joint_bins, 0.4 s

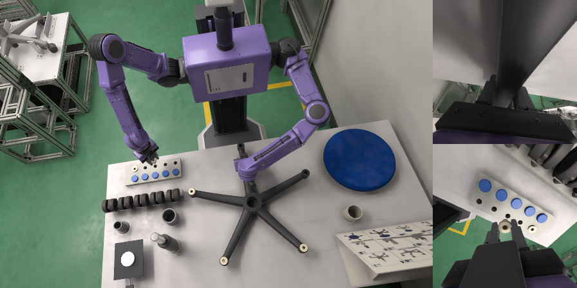R joints 167 27 -26 134 -33 -32 -27, 329 -397 117, 0 -1 -100, 65 -76 0, 28. L joints 81 16 73 85 -34 -101 -85, 363 12 28, -56 0 -83, 1 -100 -1, 36. Torso joints 655. Base. Camera 862 -69 1211, -45 -3 -89, 13 99 -9

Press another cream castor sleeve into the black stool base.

112 94 187 141 152 140 170 0 124 107 133 106 119 172 166 70 128 128 128 128
